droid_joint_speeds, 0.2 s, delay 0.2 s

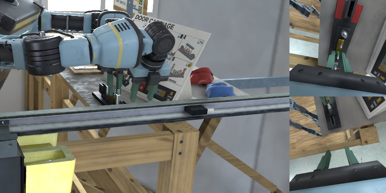R joints 124 32 -90 64 -64 95 -84, 594 -198 108, -18 33 -93, 88 48 0, 45. L joints 116 13 -82 92 88 -92 18, 491 -14 56, 5 -9 -99, 88 48 0, 17. Torso joints 411. Base. Camera 674 -1553 555, -5 95 -31, 99 8 8

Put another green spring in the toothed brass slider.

[0.00, 0.00, 0.00, 0.00, 0.00, 0.00, 0.00, 0.59, 0.03, 0.00, 0.03, -0.01, 0.03, -0.03, 0.00, 0.75, 0.000, 0.000, 0.000, 0.00]
